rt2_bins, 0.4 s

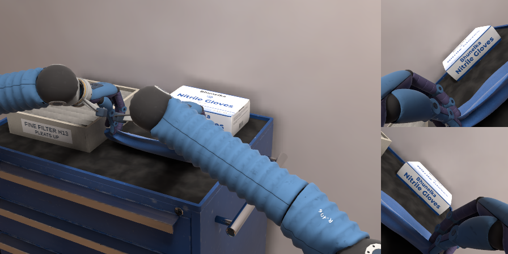R 751 -97 1028, 32 -1 -95, 95 -3 32, 0, tips 14 31 144, 23 44 142, 5 43 142, -10 42 138. L 760 113 1027, 32 -1 -95, -95 3 -32, 0, tips 14 -30 144, 24 -43 142, 6 -43 142, -10 -42 138. Camera -191 -600 1639, 78 41 -47, 46 -89 -1

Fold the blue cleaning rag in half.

0 98 129 101 129 110 128 255 128 128 128 128 128 128 128 128 128 128 128 128 97 130 101 128 109 127 255 128 128 128 128 128 128 128 128 128 128 128 128
